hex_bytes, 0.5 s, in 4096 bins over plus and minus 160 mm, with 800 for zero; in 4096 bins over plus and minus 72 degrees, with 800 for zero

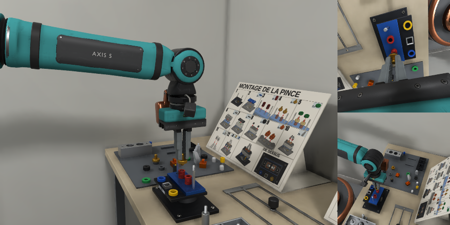R 33 243 671, 0 100 0, -93 0 -37, 9. Camera 364, 0 19 98, 100 1 0

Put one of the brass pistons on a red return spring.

7FD800825800800800FF7
